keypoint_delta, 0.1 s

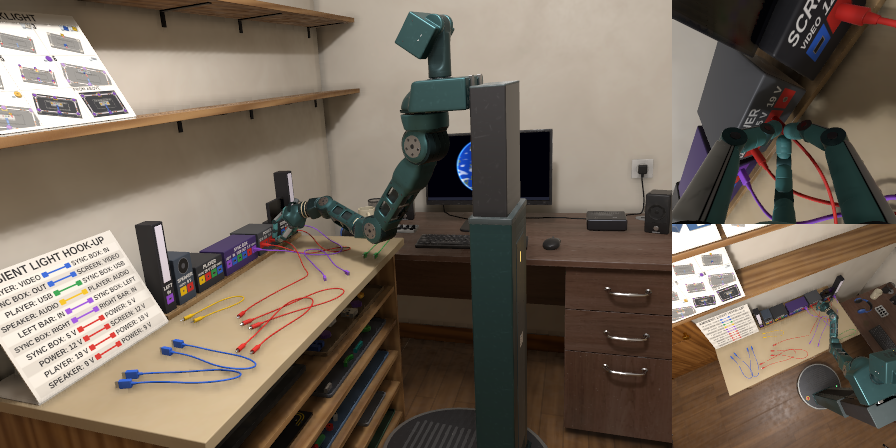R -267 543 2009, -65 72 27, 66 70 -27, 4, tips 0 -12 153, 8 4 149, -8 5 149. Base. Camera 1426, -2 25 97, 100 9 0

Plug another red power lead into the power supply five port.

R491500501503501499497495502t500500500i486492491m515492490
